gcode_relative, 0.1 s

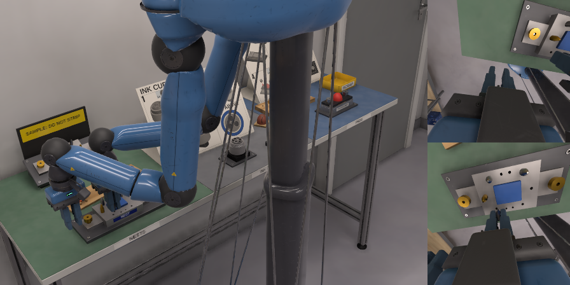R 386 128 73, 0 0 -100, -51 -86 0, 10. L 417 278 117, 0 0 -100, -50 -87 0, 18. Base. Camera -371 1131 968, 33 -80 -50, -93 -36 -5

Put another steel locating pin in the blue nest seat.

T1 G91 G1 X0.3 Y0.6 Z-0.2 A0.0 B0.0 C0.0 S0.2
